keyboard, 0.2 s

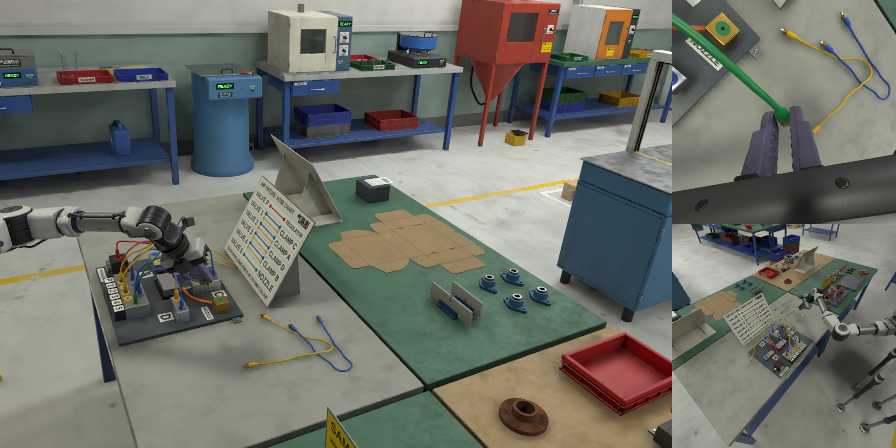R -300 791 1309, 45 84 30, 89 -43 -11, 13. Base. Camera 1003, 2 43 90, 100 -5 0

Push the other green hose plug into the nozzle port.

> d3 f6 w15 i5 q5 j1 x13
